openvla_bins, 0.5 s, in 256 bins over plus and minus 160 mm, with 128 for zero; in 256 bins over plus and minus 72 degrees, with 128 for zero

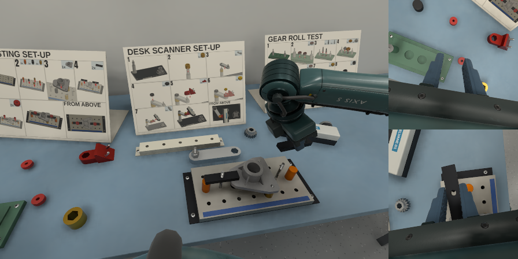R 254 30 477, 50 55 67, 25 65 -72, 22. L -460 45 324, -16 32 93, 95 -22 24, 32. Base. Camera 485, 0 -74 -67

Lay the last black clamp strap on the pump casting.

111 155 124 128 134 133 0 128 128 128 128 128 128 75 128 128 128
